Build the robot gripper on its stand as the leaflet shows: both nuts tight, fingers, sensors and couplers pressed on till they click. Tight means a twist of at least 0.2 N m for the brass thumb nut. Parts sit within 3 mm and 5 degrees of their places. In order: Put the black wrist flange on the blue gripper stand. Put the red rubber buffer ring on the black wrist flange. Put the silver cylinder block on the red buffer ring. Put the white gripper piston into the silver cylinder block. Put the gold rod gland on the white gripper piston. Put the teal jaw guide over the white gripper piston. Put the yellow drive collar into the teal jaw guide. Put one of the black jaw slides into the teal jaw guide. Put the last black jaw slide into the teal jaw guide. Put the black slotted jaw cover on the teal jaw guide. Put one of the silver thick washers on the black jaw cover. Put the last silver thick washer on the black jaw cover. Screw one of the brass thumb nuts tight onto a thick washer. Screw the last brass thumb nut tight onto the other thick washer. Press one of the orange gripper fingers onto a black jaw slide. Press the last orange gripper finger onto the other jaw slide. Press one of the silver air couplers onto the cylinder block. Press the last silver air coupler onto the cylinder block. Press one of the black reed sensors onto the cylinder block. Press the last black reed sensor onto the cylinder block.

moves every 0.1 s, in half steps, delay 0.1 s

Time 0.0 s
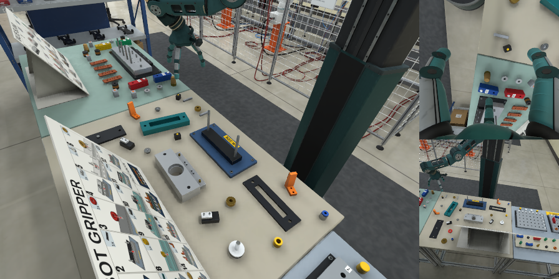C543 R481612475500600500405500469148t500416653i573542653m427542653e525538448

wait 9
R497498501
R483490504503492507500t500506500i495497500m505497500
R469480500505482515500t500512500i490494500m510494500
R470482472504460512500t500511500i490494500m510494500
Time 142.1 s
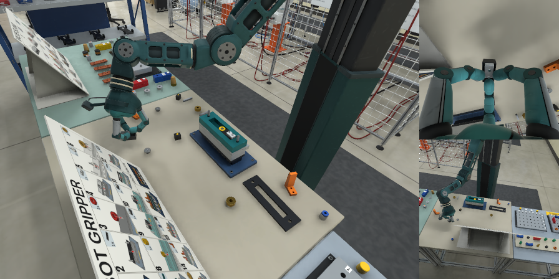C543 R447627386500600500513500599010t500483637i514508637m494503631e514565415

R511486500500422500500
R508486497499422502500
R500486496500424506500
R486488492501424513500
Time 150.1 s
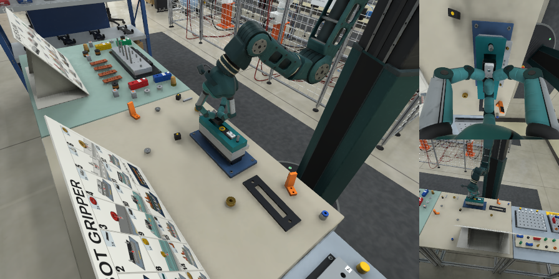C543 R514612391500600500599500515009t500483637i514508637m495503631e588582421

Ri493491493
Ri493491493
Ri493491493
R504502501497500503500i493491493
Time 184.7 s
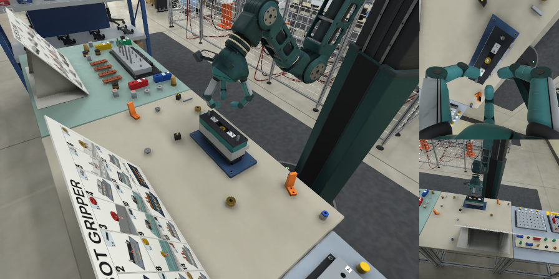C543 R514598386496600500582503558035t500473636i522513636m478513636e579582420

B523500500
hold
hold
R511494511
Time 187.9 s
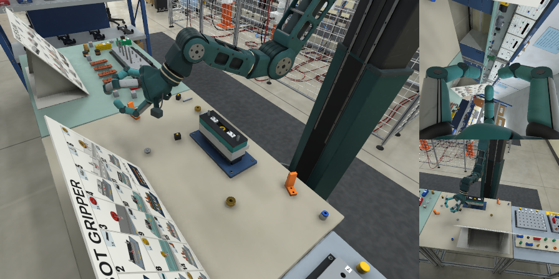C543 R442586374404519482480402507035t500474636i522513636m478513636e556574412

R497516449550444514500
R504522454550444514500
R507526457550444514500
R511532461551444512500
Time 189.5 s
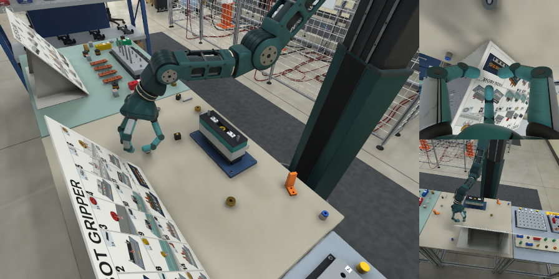C543 R457623363489587451586483452035t500474636i522513636m478513636e543565408

R513534553552444506500
R509530558552444506500
R505526558548446504500
R504524549540456503500
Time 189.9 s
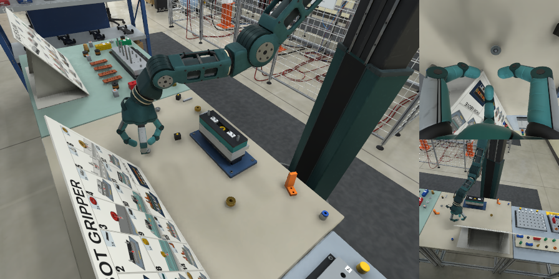C543 R459630376500599485599499489035t500474636i522513636m478513636e540562407

R503520536527468502500
R504512521517482500500
R506506513508492501500
hold
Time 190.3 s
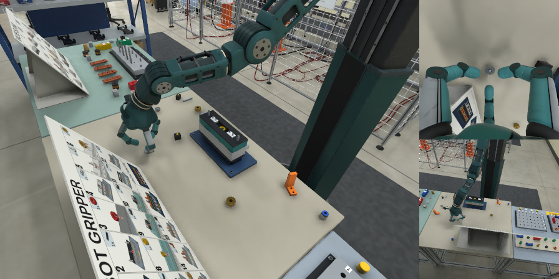C543 R458634381500600500600500505035t500474636i522513636m478513636e538561407

hold
hold
hold
hold
R511512500
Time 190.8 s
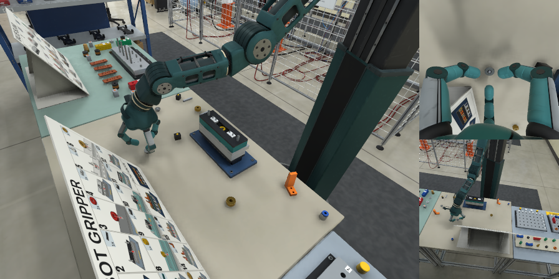C543 R458634381500600500600500505035t500474636i522513636m478513636e538561407

R513526499
R513526501501500498500
R510520502
R511508505
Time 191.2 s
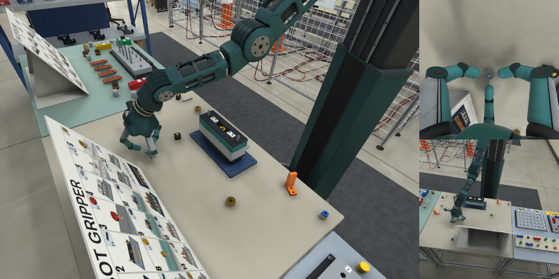C543 R459640380501600500600499505035t500474636i522513636m478513636e535557405

hold
hold
Rt500503500i498499500m502499500
Rt500508500i493496500m507496500
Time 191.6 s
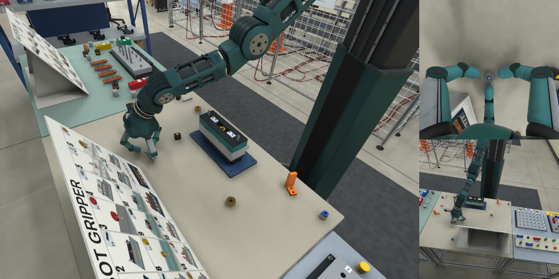C543 R459641381501600500600499505035t500474636i522513636m478513636e535557405

Rt500512500i490494500m510494500
Rt500502500i498499500m502499500
Rt500501499i497498498m503498498
Rt500501498i496498497m504498497
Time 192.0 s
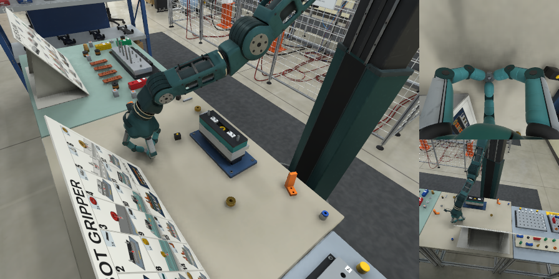C543 R459641381501600500600499505020t500481636i516509636m484509636e535557405

Rt500504498i495497497m506497497
Rt500500501i500500501m500500501
hold
Rt500502499i497498498m503498498
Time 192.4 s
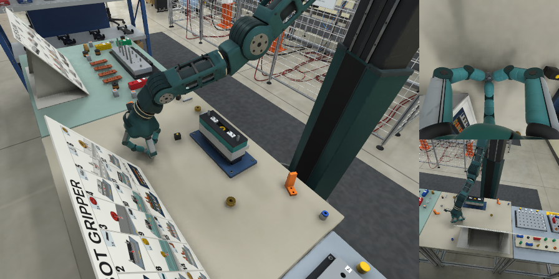C543 R459641381501600500600499505017t500482636i514508636m486508636e535557405

R509488506t500503498i495497497m505497497
R509478506i496497498
R509464504499500502500i495497497
R509458504t500504499i494497497m506497497
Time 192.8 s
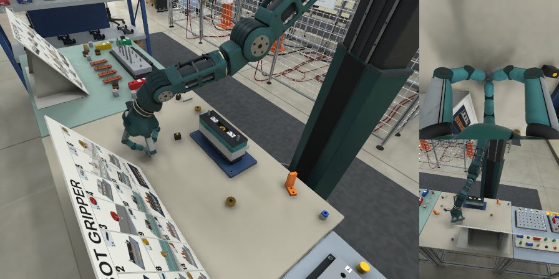C543 R459637381500600500600500505016t500483636i514508636m486508636e538560406

R507472503t500504498i494496496m506496496
hold
hold
R514494502
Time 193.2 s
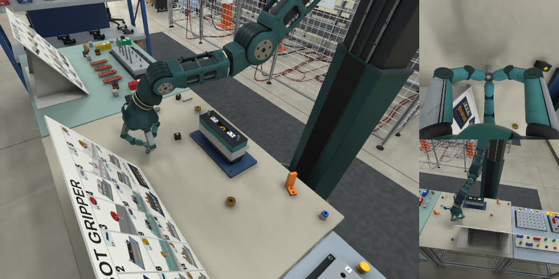C543 R459634381500600500600500505016t500483636i514508636m486508636e539561406

R529488499500498500500
R547482495
R565474494500496500500
R581468492500496500500
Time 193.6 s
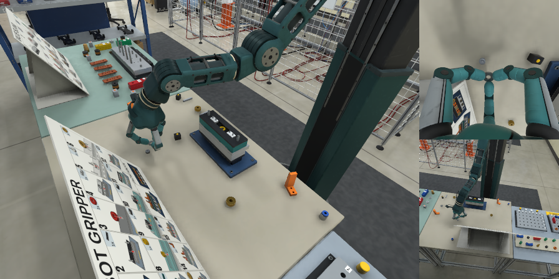C543 R468630379500600500600500507016t500483636i514508636m486508636e548569408

R593464488500494500500
R600462489500494500500
R602462487501492498500
R605460486501490498500
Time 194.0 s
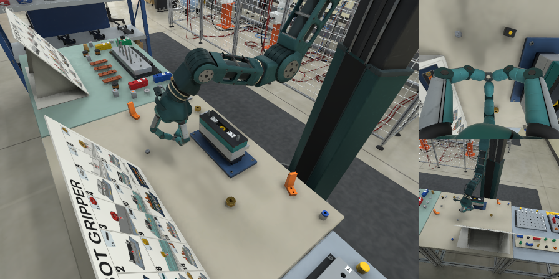C543 R488622377499600500599501512016t500483636i514508636m486508636e565578412

R605460486501490498500
R605460486501488498500
R603460486501486498500
R603462486501484498500
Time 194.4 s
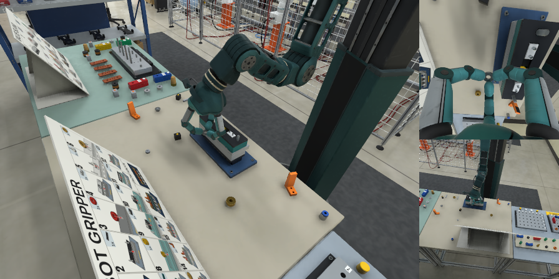C543 R511612374499600500598501521016t500483636i514508636m486508636e578583416

R600468489501484498500
R577490492501486498500
R548514494499490497500
R526518495
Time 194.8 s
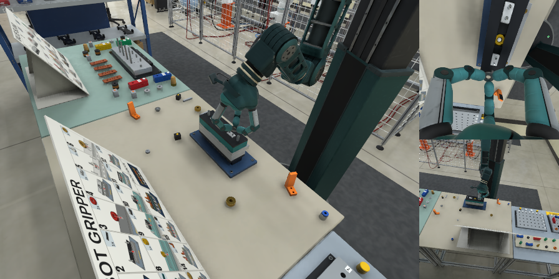C543 R527609372499600500595501530016t500483636i514508636m486508636e586584420

R513512499501498498500
hold
hold
hold
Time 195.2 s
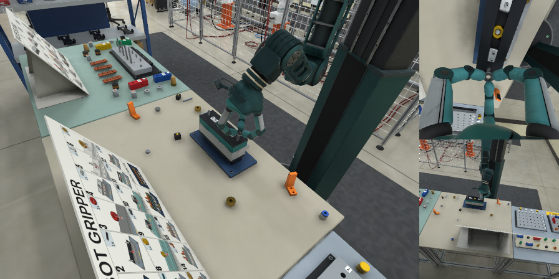C543 R529611371500600500595500531016t500483636i514508636m486508636e587584421

hold
hold
hold
hold
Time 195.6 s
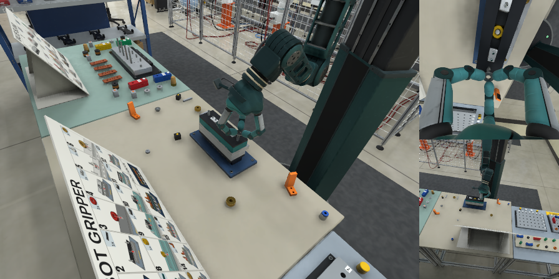C543 R529611371500600500595500531016t500483636i514508636m486508636e587584421

hold
hold
R499502508
R497502507
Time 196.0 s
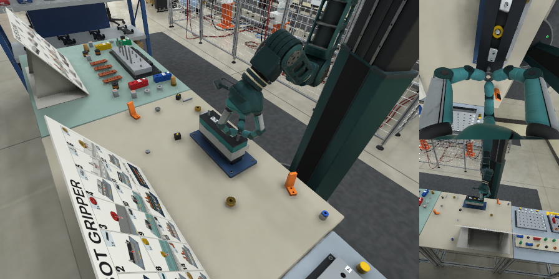C543 R529611371500600500595500531016t500483636i514508636m486508636e587584421

hold
hold
hold
R500508504
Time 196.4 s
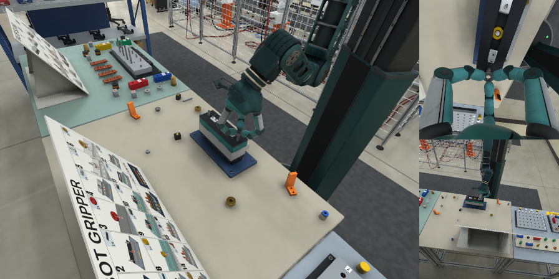C543 R528611371500600500595500531016t500483636i514508636m486508636e587584422

R500514504
R500514504
R500512504
R500512504
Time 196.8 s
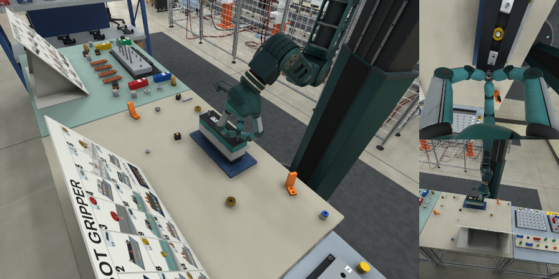C543 R528613371500600500595500531016t500483636i514508636m486508636e587585422

R502512505
R502516505
R500520504
R498514504
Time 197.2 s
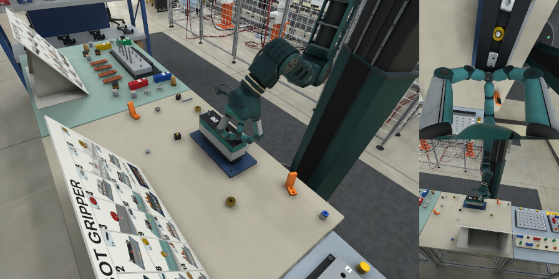C543 R529616371500600500595500531016t500483636i514508636m486508636e588585423

R500510504
hold
hold
R498500504498500499500
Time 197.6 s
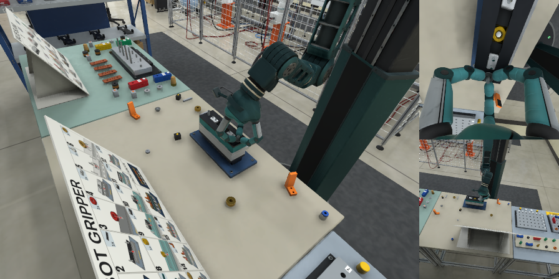C543 R529618371500600500595500531016t500483636i514508636m486508636e589585424

hold
hold
Rt500503498i495498497m505497497
Rt500501499i498499499m502499499
Rt500499500i501500500m499500500
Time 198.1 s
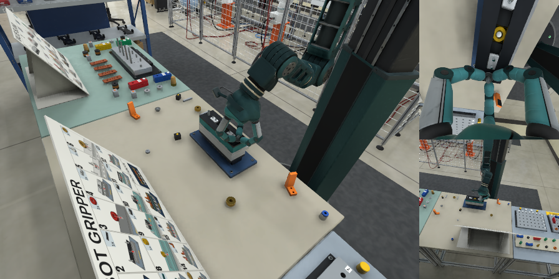C543 R529617371500600500595500531016t500483636i514508636m486508636e589585424

R500502504500502500500t500498500i501501500m499501500
Rt500497500i502501500m498501500
R500500504500500500500t500496500i504502500m496502500
R500492504t500493500i508505500m492504500
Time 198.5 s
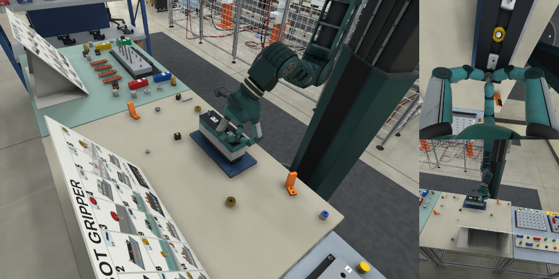C543 R528617371500600500595500530021t500480636i515509636m484509636e589585424

R498484506
R484472517500506500500t500496500
R467462534500514500500
R445464555500524500500
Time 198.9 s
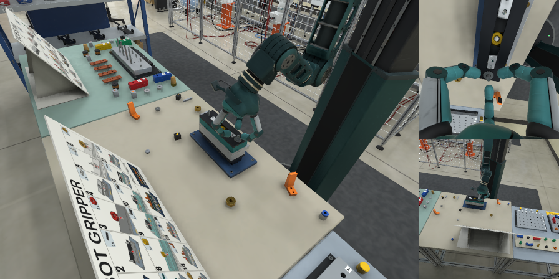C543 R525611375500600499597500526035t500474636i522513636m478513636e586584422

R428474572500532500500
R419484582501536498500
R416492585500536500500
R416498585502532501500
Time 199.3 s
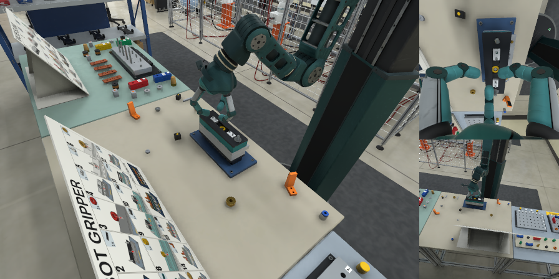C543 R508607391500600499600500500035t500474636i523513636m477513636e576583420

R416500585502530501500
R415502582502528501500
R418502581502526501500
R418502579501526503500
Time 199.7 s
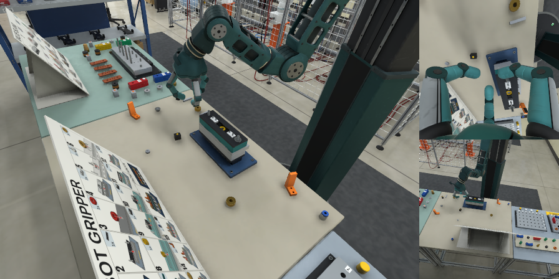C543 R488607409501600499598499479035t500474636i523513636m477513636e563579422

R421504578501524503500
R424516575503520503500
R429534568503518503500
R442554558501516503500
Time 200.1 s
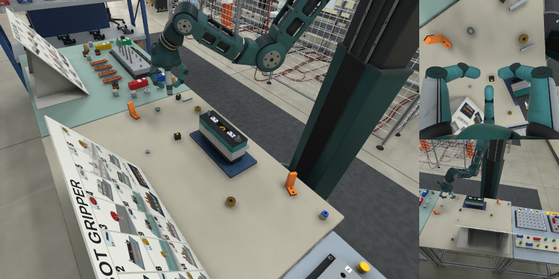C543 R469612427501600499593499463035t500474636i523513636m477513636e551574426

R453570548501512503500
R459578542503510503500
R465576538501508503500
R476562527
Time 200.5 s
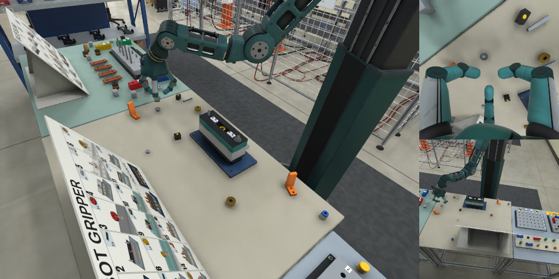C543 R459627437501600500589499455035t500474636i523513636m477513636e543568429

R490544515
R500526506501500503500
R504510502
R507502499
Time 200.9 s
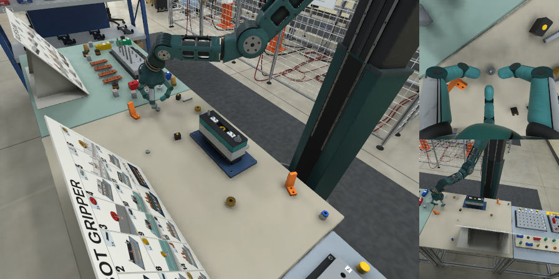C543 R457634439500600500589500455035t500474636i523513636m477513636e541567430

hold
hold
hold
hold
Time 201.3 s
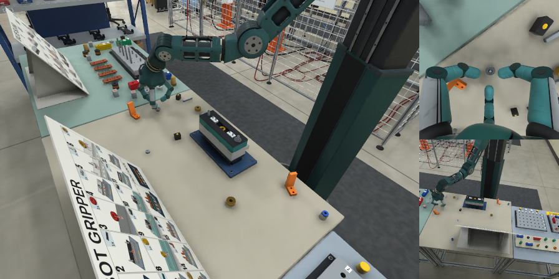C543 R457634439500600500589500455035t500474636i523513636m477513636e541567430

hold
R509514499
R510528497500502500500
R510530497
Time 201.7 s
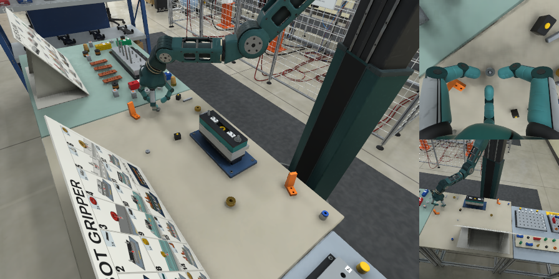C543 R458637438500600500589500454035t500474636i523513636m477513636e541567430

R506524500
R506514502
hold
hold
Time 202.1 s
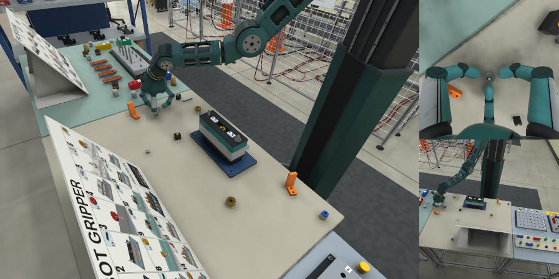C543 R458641438500600500589500454035t500474636i523513636m477513636e540566430

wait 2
Rt500504500i498499500m502499500
Rt500509500i493496500m507496500
Rt500512500i490494500m510494500
Rt500504500i495497500m505497500
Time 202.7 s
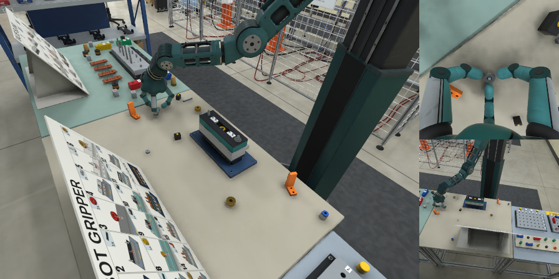C543 R458641438500600500589500454022t500482636i517510636m483510636e540566430

Rt500500499i498499498m502499498
Rt500501498i497498497m503498497
R506498500m504498498
Rt500503499i497498499m504498499
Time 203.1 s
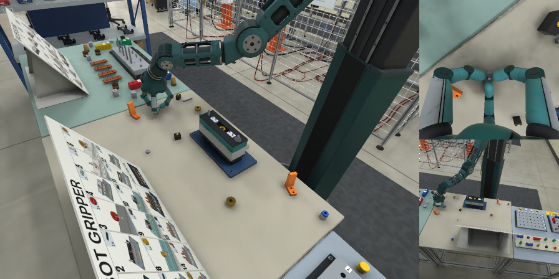C543 R458641438500600500589500454016t500483635i514508634m486508635e540566430

Rt500503499i496498499m504497498
R508496501t500504498i495497498m505497497
R506490500i495497497
R506480502m506497496
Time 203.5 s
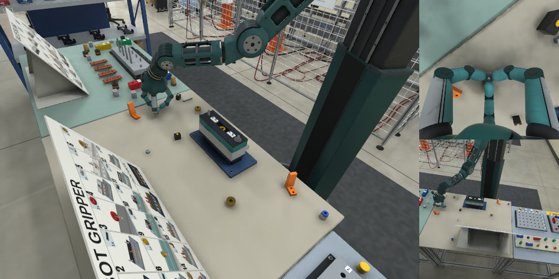C543 R458640438500600500589500454016t500484636i514508635m486508635e541566430

R506468502
R506464500
R504474500
hold
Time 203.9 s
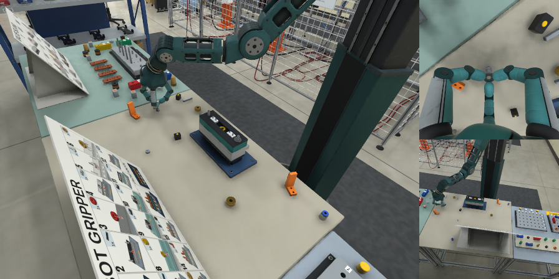C543 R458634438500600500589500454016t500484636i514508635m486508635e542568430

hold
hold
R516492493
R532482480500502500500
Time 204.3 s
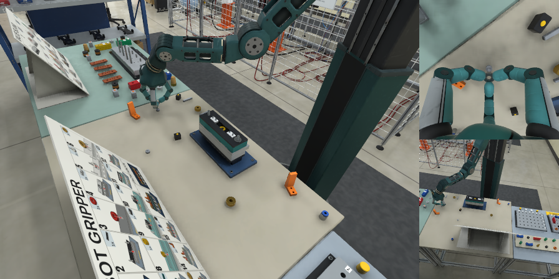C543 R459633438500600500589500454016t500484636i514508635m486508635e543568429

R553472465500504500500
R566464454500504500500
R576460445500504500500
R581456440
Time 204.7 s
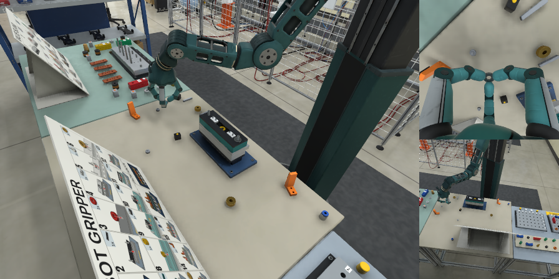C543 R472626428499600500587501452016t500484636i514508635m486508635e556576425

R583456439
R582456441
R582456441
R583456439499498497500
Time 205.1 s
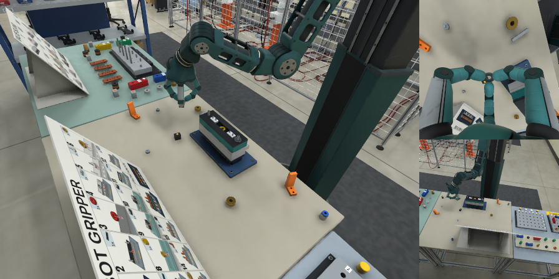C543 R489615415499600500587501451016t500484636i514508635m486508635e568581422

R582458441499496497500
R577464443499496497500
R559488457499496497500
R537512472501496498500
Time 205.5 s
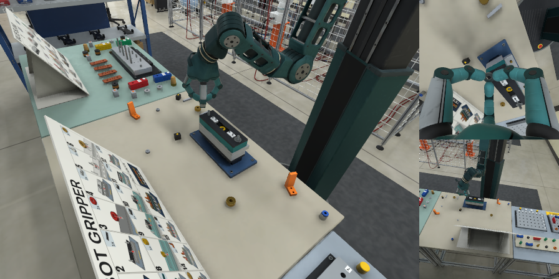C543 R505609403499600500589501454016t500484636i514508635m486508635e576583420

R521516485
R511510494498498499500
hold
hold
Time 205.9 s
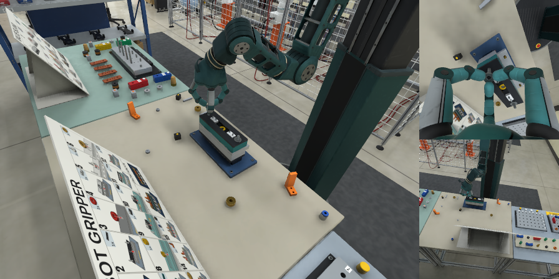C543 R507611401499600500589500455016t500484636i514508635m486508635e578583421

hold
hold
hold
Ri494497496
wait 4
R505500498
hold
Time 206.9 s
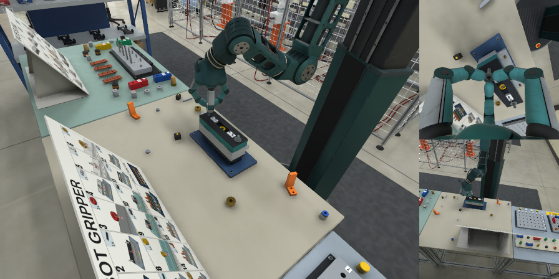C543 R508611400500600500589500455016t500484636i514508635m486508635e578583421

R504502500
hold
hold
R502508501
R501516503500502500500
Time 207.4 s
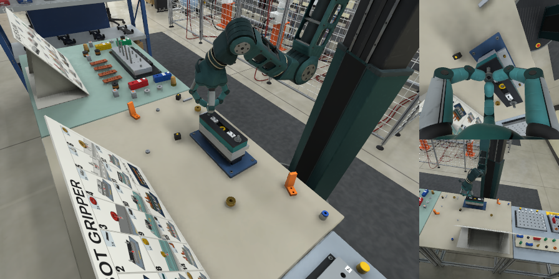C543 R508611400500600500589500455016t500484636i514508635m486508635e579583421

R503514503
R503508503
R502506501
R502508501
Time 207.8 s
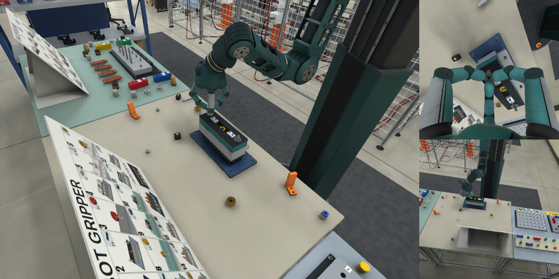C543 R508613400500600500589500454016t500484636i514508635m486508635e579583421

R502508501
R504510502
R504514502
R502516501
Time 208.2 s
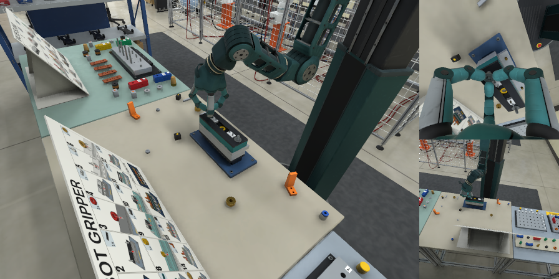C543 R508615400500600500589500454016t500484636i514508635m486508635e580584422

R502512501
R504508502
R504506502
hold
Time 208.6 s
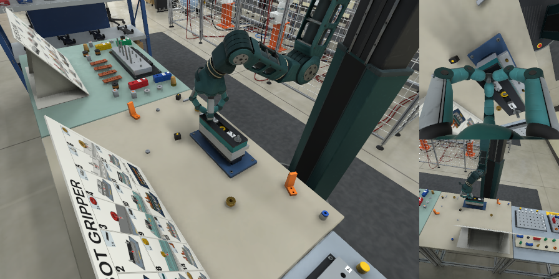C543 R508618400500600500589500454016t500484636i514508635m486508635e581584422

hold
R502500501
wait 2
Rt500502499i497498498m503498498
R502500501500498500500t500500501i499500500m501500500
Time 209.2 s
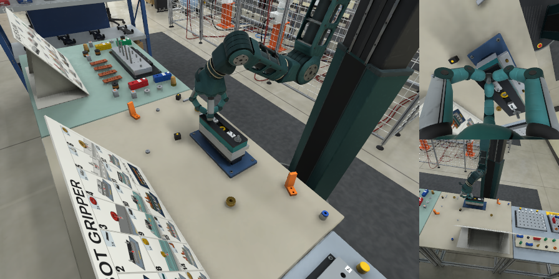C543 R508618400500600500589500454016t500483636i514508635m486508635e581584422

R502500501500500500500t500499500i501501500m499501500
R502502501500502500500t500498500i502501500m498501500
Rt500497499i503502500m497502500
R504500502t500492500i507504501m493504501
